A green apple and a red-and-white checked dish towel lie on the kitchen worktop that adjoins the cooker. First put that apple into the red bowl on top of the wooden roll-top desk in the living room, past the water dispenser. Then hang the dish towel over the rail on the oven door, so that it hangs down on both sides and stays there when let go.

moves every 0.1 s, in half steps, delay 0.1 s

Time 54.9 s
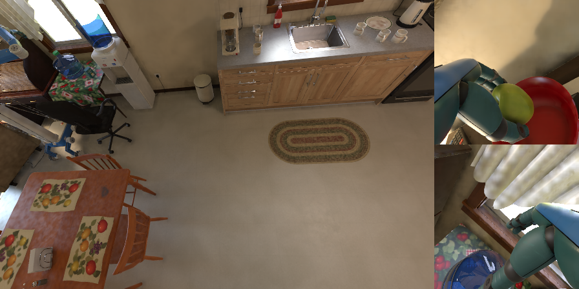C562 R000744717500600500496500600096t515488623i521606624m504606625e003725637 L000737761497599514521514403056t515490624i521420626m504419625e000726658

L500562496e493530488
L498550496e496524491
L498542496
L501528497
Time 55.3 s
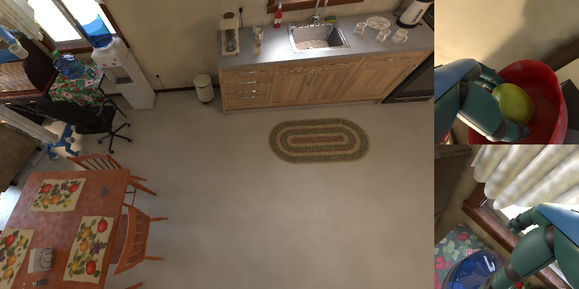C562 R000744717500600500496500600096t515488623i521606624m504606625e003725637 L000749761497599514521514403056t515490624i521420626m504419625e000732655

L500512496
hold
hold
hold
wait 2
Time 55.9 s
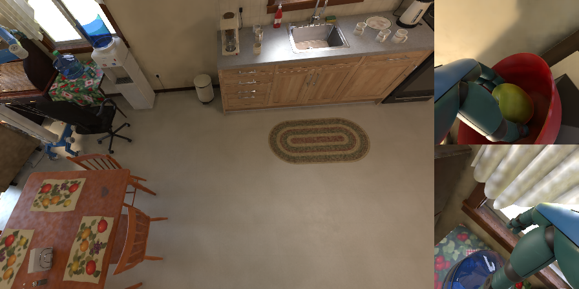C562 R000744716500600500496500600096t515488623i521606624m504606625e003725637 L000751761497599514521514403056t515490624i521420626m504419625e000733655

L501500497
L501504497
L501508497
L498508496
L498496496
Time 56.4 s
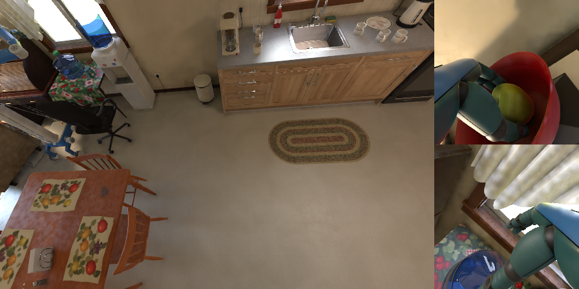C562 R000744716500600500496500600096t515488623i521606624m504606625e003725637 L000752761497599514521515403056t515490624i521420626m504419625e000734655

hold
hold
hold
hold
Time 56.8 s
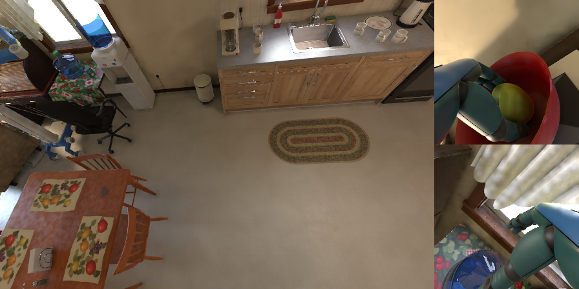C562 R000744717500600500496500600096t515488623i521606624m504606625e003725637 L000752761497599514521514403056t516490624i521420626m504419625e000734655

hold
Lt501484498i499509499m500505499
Lt500495500i500503500m500502500
Lt500501500i500499500m500499500
Lt500503500i500497500m500497500
Lt500504500i500494500m500494500
Lt500512500i500485500m500486500
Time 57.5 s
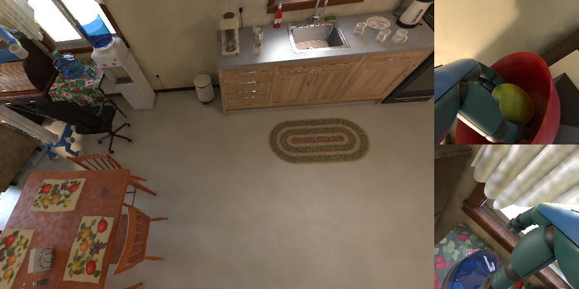C562 R000744716500600500496500600096t515488623i521606624m504606625e003725637 L000752761497599514521514403063t516494624i521416626m504415625e000734655

Lt500509500i500488500m500489500
Lt500505500i500494500
Lt500499500m500499500
Li500501500
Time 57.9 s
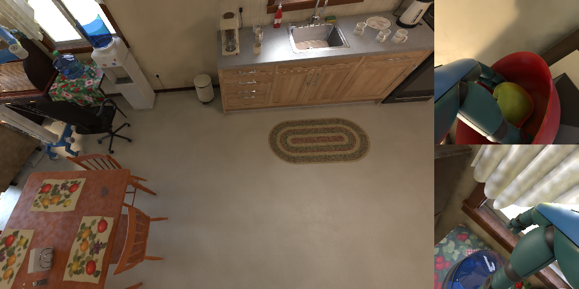C562 R000744716500600500496500600096t515488623i521606624m504606625e003725637 L000752761497599514521514403083t515502624i521405626m504405626e000734655

hold
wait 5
L499492498
L499476498
L500454496
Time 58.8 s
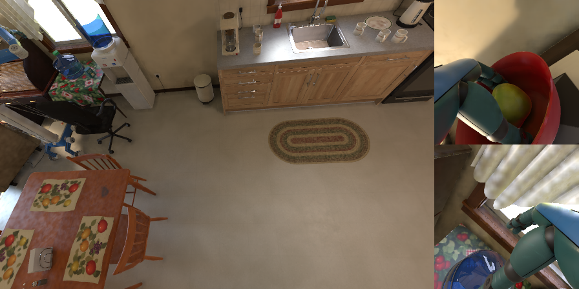C562 R000744716500600500496500600096t515488623i521606624m504606625e003725637 L000752761497599514521514403081t515501624i521405626m504405626e000733655

L500434496
L500422496
L499414498
L499416498
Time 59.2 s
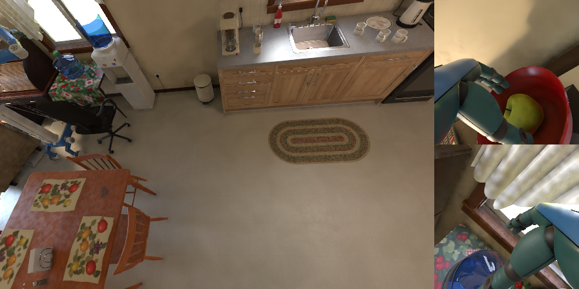C562 R000744716500600500496500600096t515488623i521606624m504606625e003725637 L000738761497599514521514403081t515501624i521405626m504405626e000726658

L501420497
L501434497
L501460497
hold
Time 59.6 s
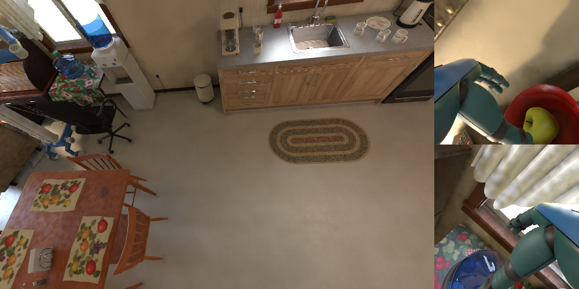C562 R000744716500600500496500600096t515488623i521606624m504606625e003725637 L000724761497599514521514403081t515501624i521405626m504405626e000719660

hold
hold
hold
R482490499504500500500 L521496473504502500500
R463484501509500501500 L545494448509504501500
